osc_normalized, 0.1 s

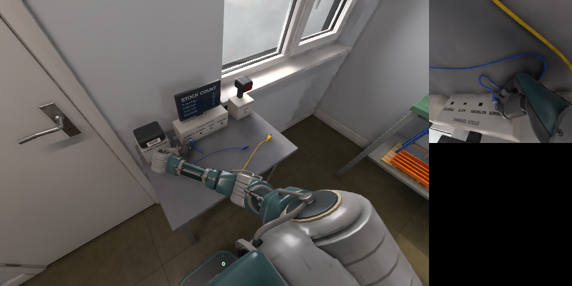R 596 -218 39, 57 -82 -5, 7 10 -99, 0, tips 15 37 124, 16 54 126, 7 45 63, -10 43 56, -22 42 51. Base. Head -33 52. Camera 115 -43 673, 52 -34 -79, -55 -84 0

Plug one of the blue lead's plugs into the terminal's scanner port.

[0.010, 0.001, -0.001, -0.011, -0.006, 0.005, 1.00, 0.000, 0.000, 0.000, 0.000, 0.000, 0.000, 0.000, 0.000, 0.000, 0.000, 0.000, 0.000, 0.000, 0.000, 0.000, 0.000, 0.000, 0.000, 0.000, 0.000]
